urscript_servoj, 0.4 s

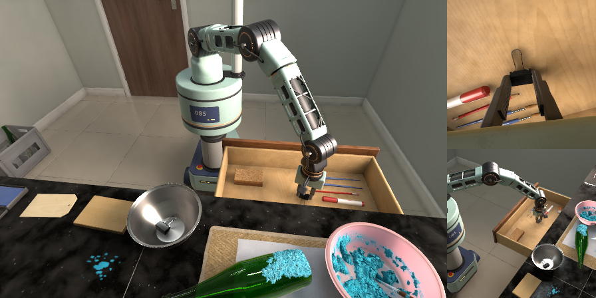R joints -38 72 4 62 -4 46 57, 565 440 6, -1 0 -100, -26 -96 0, 31. Torso joints 55. Camera 1117 250 683, -75 -13 -65, -14 99 -3
servoj([-0.6553, 1.2521, 0.0631, 1.0906, -0.0781, 0.8049, 0.9968])
rq_move(157)
set_torso([0.055])

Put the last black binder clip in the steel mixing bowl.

servoj([-0.6531, 1.1833, 0.0639, 1.1309, -0.0750, 0.8332, 0.9953])
rq_move(192)
